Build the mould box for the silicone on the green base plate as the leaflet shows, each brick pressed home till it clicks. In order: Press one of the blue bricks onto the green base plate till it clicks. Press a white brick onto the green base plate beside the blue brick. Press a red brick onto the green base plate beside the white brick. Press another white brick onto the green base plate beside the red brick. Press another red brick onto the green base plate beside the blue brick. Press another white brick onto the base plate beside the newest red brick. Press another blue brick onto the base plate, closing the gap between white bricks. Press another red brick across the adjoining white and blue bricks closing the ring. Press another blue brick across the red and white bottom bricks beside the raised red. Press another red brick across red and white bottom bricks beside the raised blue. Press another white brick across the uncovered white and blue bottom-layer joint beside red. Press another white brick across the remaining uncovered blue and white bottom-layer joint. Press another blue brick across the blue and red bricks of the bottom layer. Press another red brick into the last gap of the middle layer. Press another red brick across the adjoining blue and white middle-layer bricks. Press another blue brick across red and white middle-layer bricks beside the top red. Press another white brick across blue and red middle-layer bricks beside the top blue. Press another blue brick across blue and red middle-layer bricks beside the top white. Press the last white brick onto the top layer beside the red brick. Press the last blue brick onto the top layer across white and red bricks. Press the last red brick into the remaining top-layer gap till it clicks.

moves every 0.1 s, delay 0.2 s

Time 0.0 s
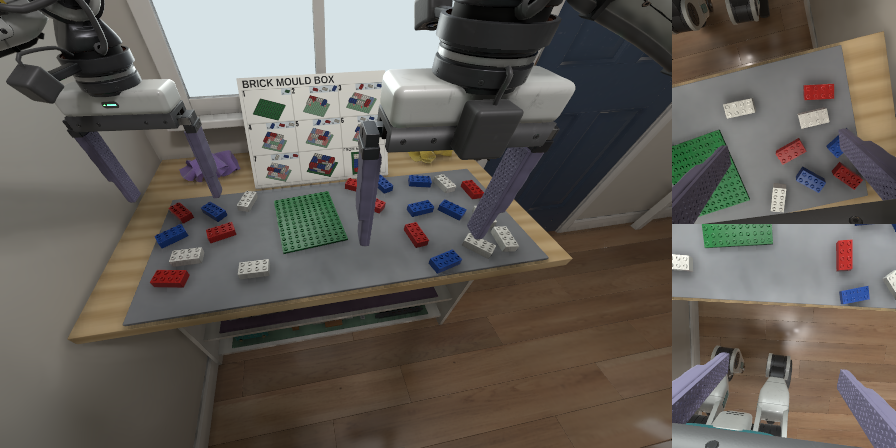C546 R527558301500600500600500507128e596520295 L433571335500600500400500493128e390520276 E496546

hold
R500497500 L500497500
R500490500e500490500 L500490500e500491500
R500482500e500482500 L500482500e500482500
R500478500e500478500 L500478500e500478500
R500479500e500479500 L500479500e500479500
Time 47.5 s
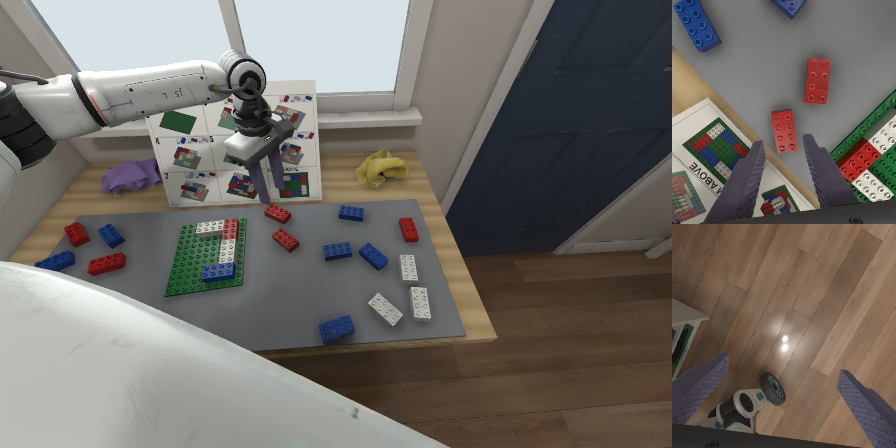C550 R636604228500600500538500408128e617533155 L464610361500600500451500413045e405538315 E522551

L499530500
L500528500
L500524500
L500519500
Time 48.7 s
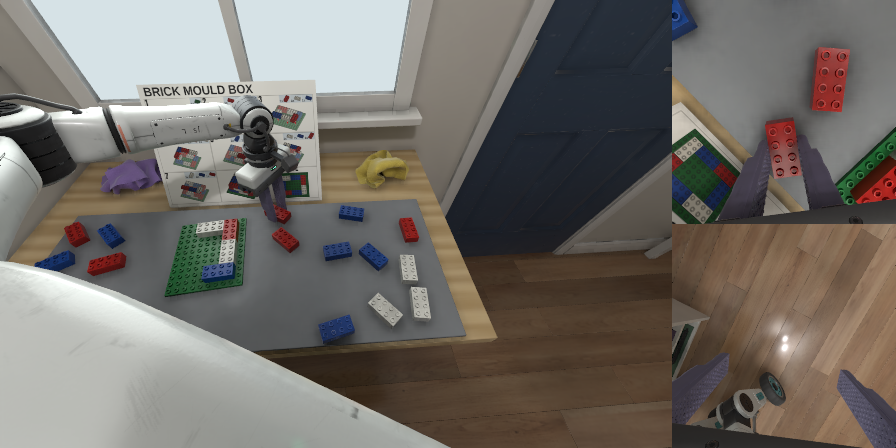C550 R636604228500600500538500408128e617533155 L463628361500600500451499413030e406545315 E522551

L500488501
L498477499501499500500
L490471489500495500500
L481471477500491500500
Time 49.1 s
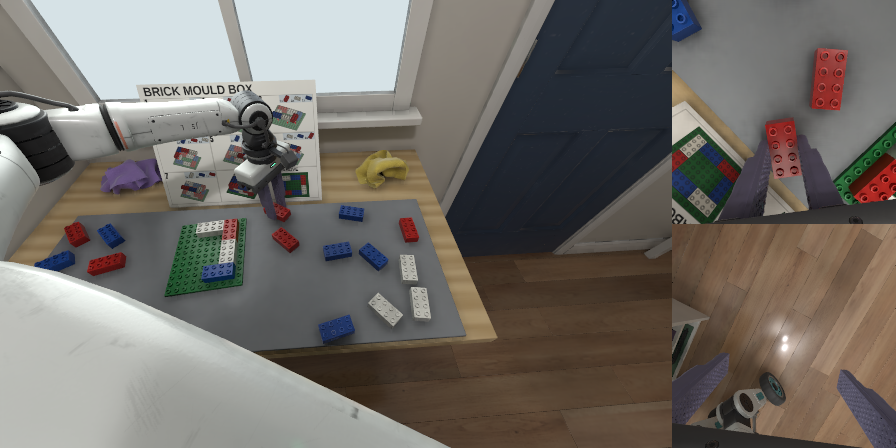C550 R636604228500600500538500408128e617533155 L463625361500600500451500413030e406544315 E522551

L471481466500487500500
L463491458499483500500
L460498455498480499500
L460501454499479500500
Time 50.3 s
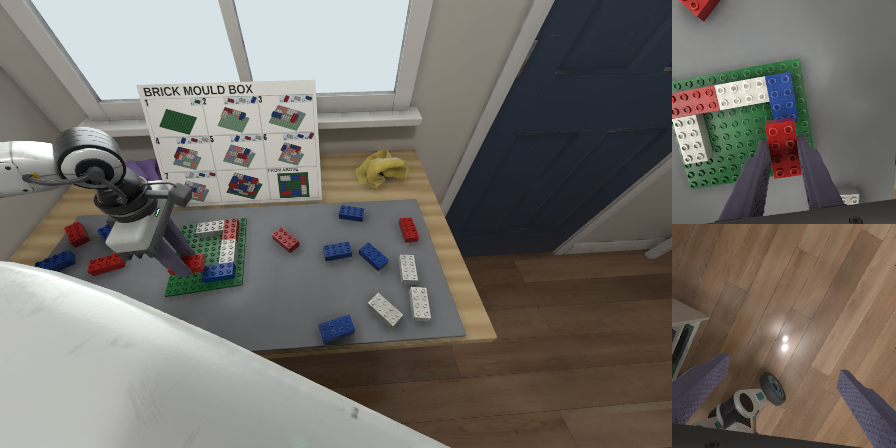C550 R636604228500600500538500408128e617533156 L423618316500600500515500401030e368532269 E522551

hold
hold
L498502501
L497505501
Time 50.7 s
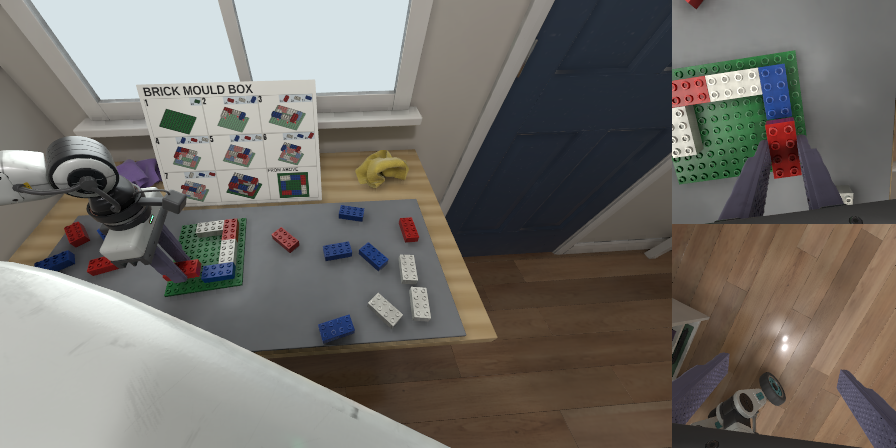C550 R636604228500600500538500408128e617533155 L422619315500600500516500401030e368532266 E522551

L498508500
L500510499
L501511499
L503510499
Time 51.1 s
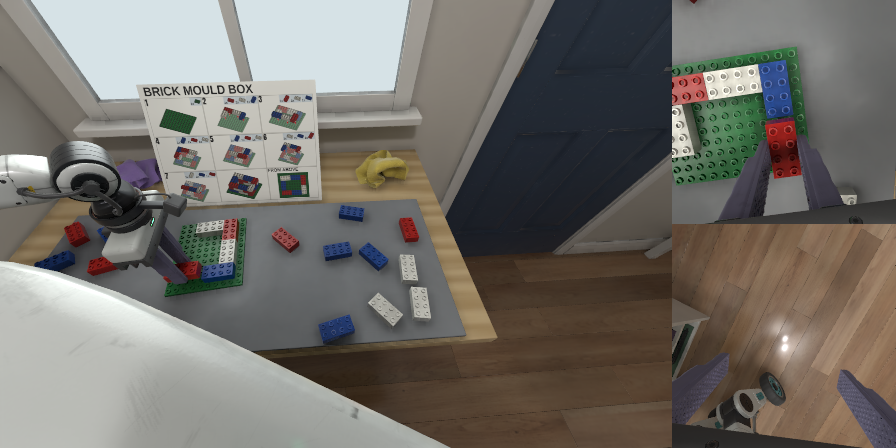C550 R636604228500600500538500408128e617533155 L421621315500600500516500401030e368532266 E522551

L502507500
L501505501
L500503503
L499502505
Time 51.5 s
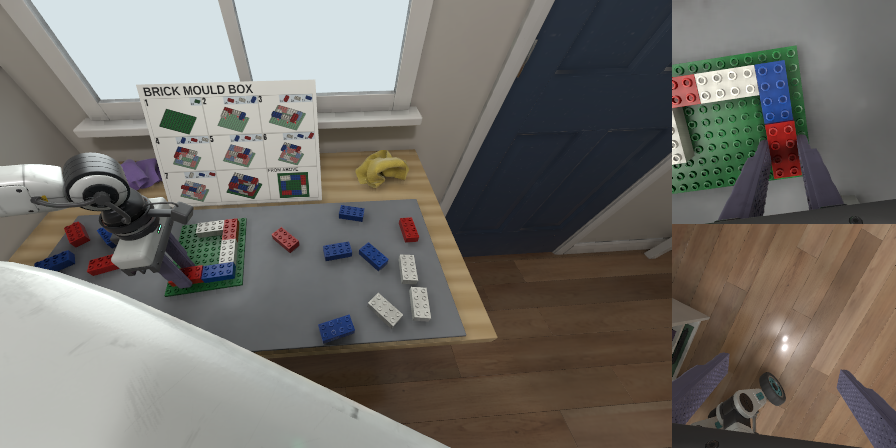C550 R636604228500600500538500408128e617533155 L422625315500600500516500401030e368532268 E522551

L499502503
L500503499
L500509498
L499515499
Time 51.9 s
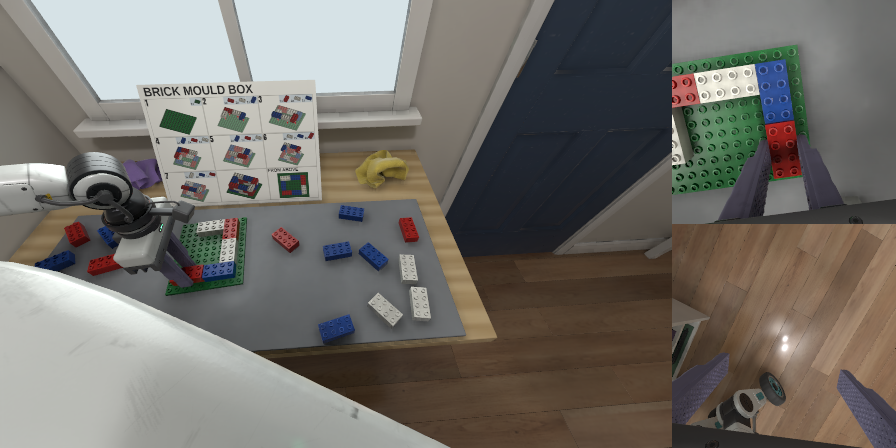C550 R636604228500600500538500408128e617533156 L422626316500600500516500401030e368532269 E522551

L499515500
hold
hold
L498507499
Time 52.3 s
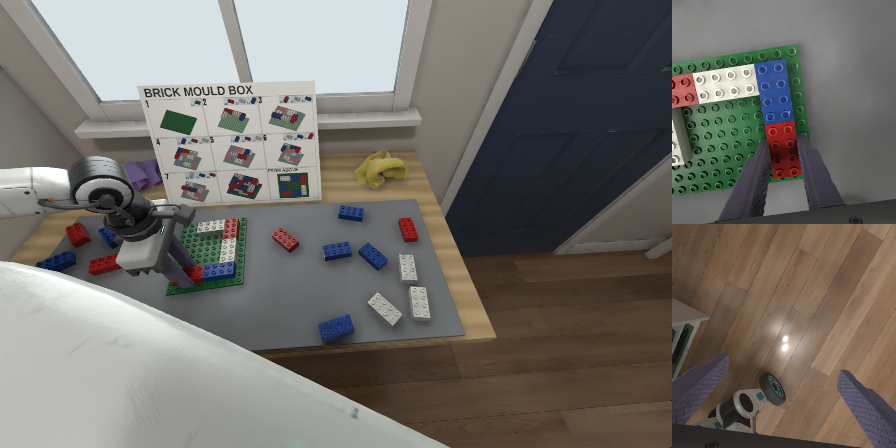C550 R635605229500600500538501408128e616533156 L421627316500600501516501401030e368532270 E522551

L497503499499500500515
L497502499
hold
hold
L500498500
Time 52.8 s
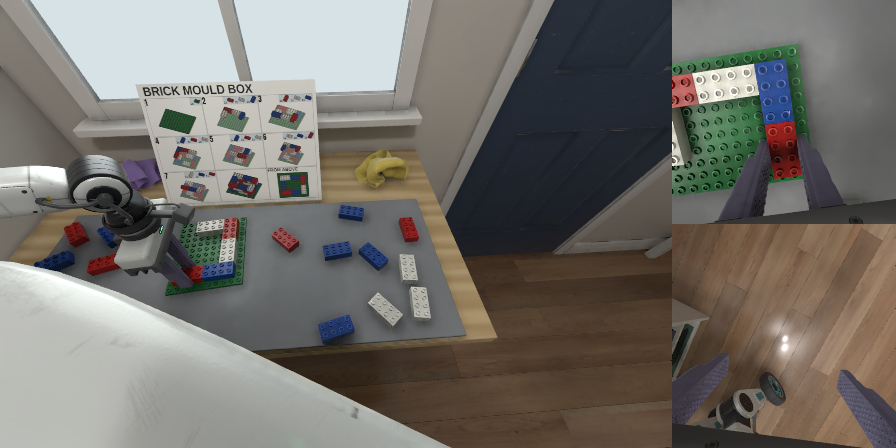C550 R636604228500600500538500408128e617533156 L421626315500600500516500401034e368532269 E522551

L500488500
L502476501500499500500
L511466501500495500500
L524462501500490500500
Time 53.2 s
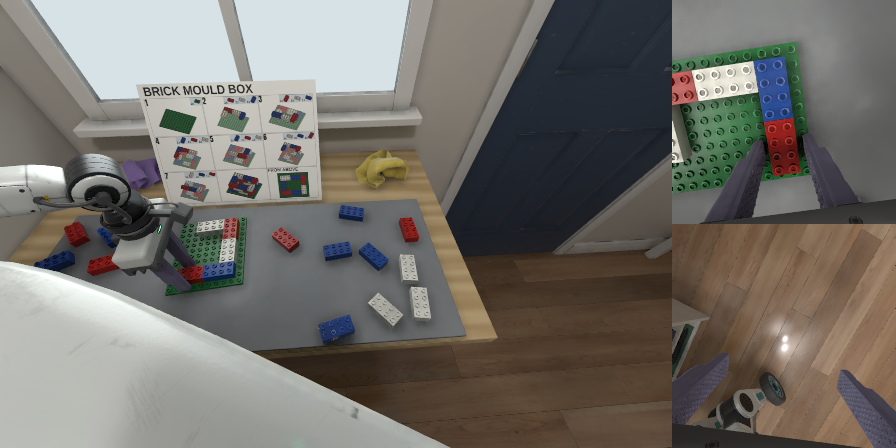C551 R636604228500600500538500408128e617533155 L421625315500600500516500401045e368532268 E522551

L542472502500486500500
L556486503500483500500
L563495504499481500500
L564498504499480500500e537510564
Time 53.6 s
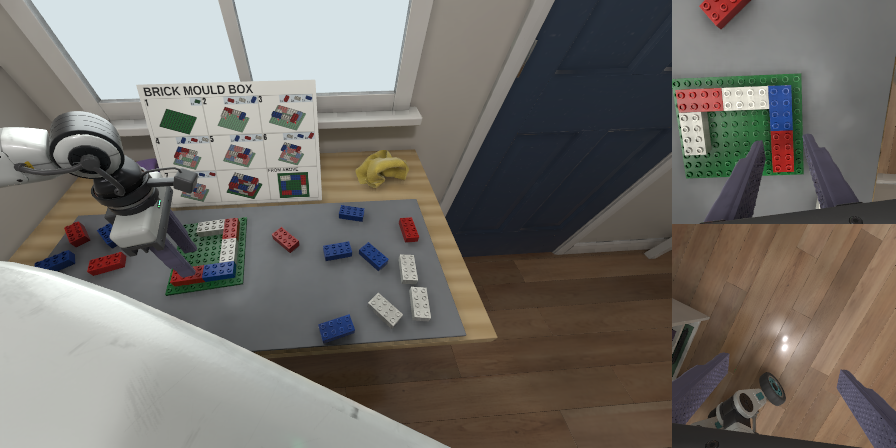C550 R636604228500600500538500408128e617533156 L431611316500600500530500404045e370533273 E522551

L564499503500479500500e547507561
L564500503501478500500e552505555
L566502502500477499500
L566501502500477499500
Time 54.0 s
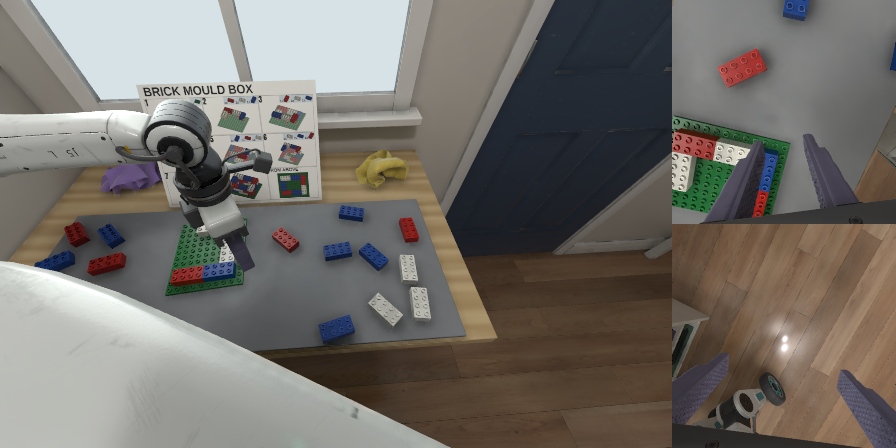C550 R636604228500600500538500408128e617533156 L459609317499600500556500417045e386537301 E522551

L565501502500477499500
L565500502500477499500
L565500503501477499500
L564501505501478499500
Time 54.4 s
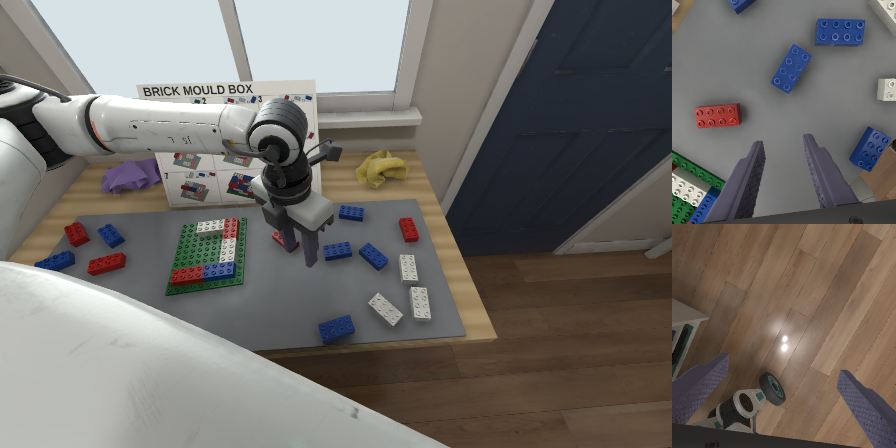C550 R636604228500600500538500408128e617533156 L487610318499600499581500442045e413540319 E522551

L563501504500480499500
L561500503500481499500
L558499503501484499500
L552500504501487499500
